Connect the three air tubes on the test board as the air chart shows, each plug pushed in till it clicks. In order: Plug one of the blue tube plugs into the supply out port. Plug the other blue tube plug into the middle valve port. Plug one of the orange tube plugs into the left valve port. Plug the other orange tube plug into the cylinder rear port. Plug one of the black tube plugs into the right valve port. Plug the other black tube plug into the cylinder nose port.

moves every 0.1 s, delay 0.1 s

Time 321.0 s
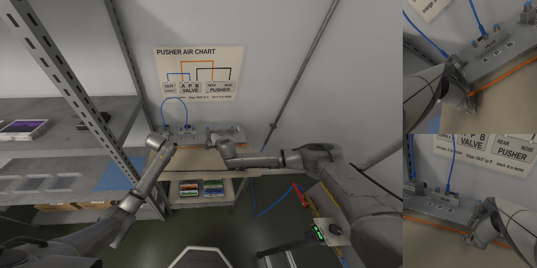C545 R509660388463590523505478597012t515531634i516570635m507547580r489544572e600592311 L448664385498600504513504401001t518463622i519438623m507453572r489455564e426640276 E503544

L500501499t500498499m500500502r500500502
Lt500498499
L500502499t500498499m499500502
Lt500498500
Lt500498500
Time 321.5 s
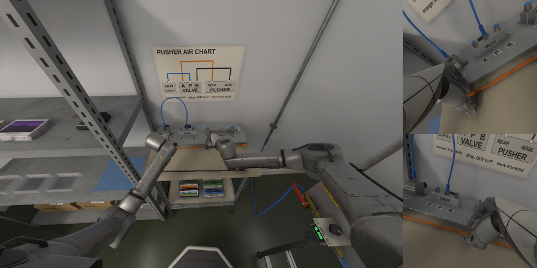C545 R509660388463590523505478597012t515531634i516570635m507547580r489544572e600592311 L448664384498600504513504401001t517463622i519438623m507453576r489456567e426640276 E503544

Lt500498500r500500501
Lt500498500
Lt500498500
Lt500496499
L500501499t500494498i501503499m500500498r500500498
Lt500494498m500500497r500500497
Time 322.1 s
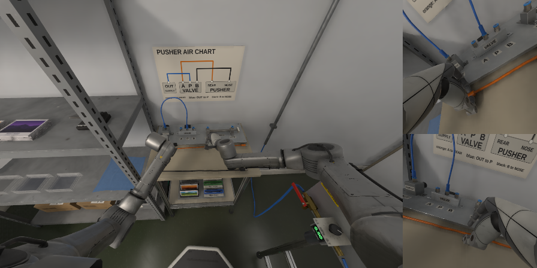C545 R509660388463590523505478597012t515531634i516570635m507547580r489544572e600592311 L448664384498600504513504401001t518462622i519438623m507453576r489456568e426640276 E503544

Lt500495498m500500497
Lt499495499i500504499m500500497r500499497
L500500499t499495499m500500497r500499497
Lt499495499m500499498
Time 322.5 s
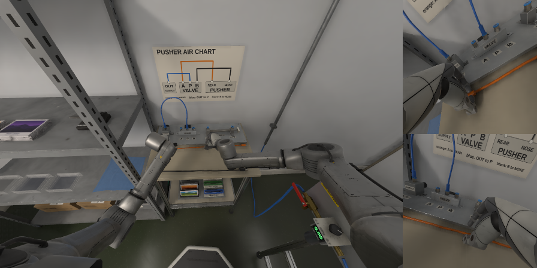C545 R509660388463590523505478597012t515531634i516570635m507547580r489544572e600592311 L448664384498600504513504401000t518462622i519438624m507453572r489455564e426640276 E503544

Lt500495498i501504498m500499498
Lt500495498
Lt500495498
Lt500496499
Lt499497499i500503499
L500501497t499497499i500502499m500500501
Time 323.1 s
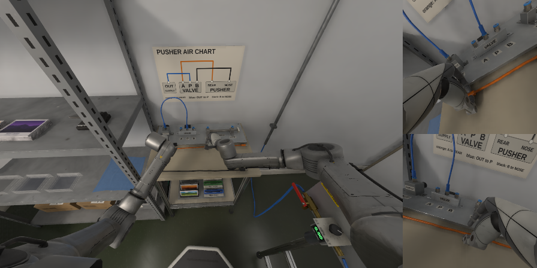C545 R509660388463590523505478597012t515531634i516570635m507547580r489544572e600592311 L448664384498600504513504401001t518462622i519438623m507452570r489455562e426640276 E503544

L500501495t499498499m500500502r500500501
L500501494t499498500i500502500m500500503r500501502
L500501494t499498500i500502500m500501503r500501503
L500501494t499499500m500501503
